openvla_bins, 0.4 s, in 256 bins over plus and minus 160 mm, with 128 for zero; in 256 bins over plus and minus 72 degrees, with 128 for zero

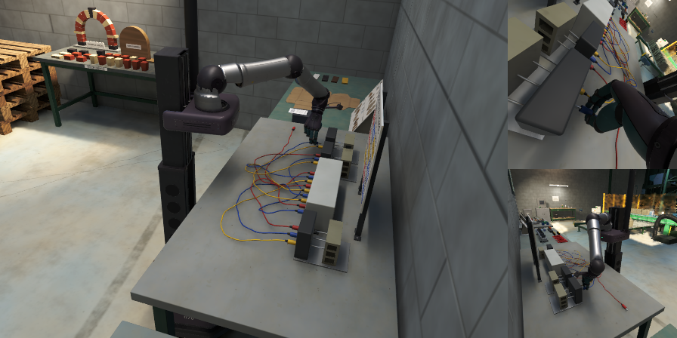R 300 -139 1849, -6 86 51, -36 45 -81, 8, tips 15 34 124, 24 58 125, 5 56 125, -10 43 56, -22 42 51. Base. Camera 855, 5 -86 -51

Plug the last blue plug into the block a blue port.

140 130 126 128 129 128 0 128 128 128 128 128 128 128 128 128 128 128 128 128 128 128 128 128 128
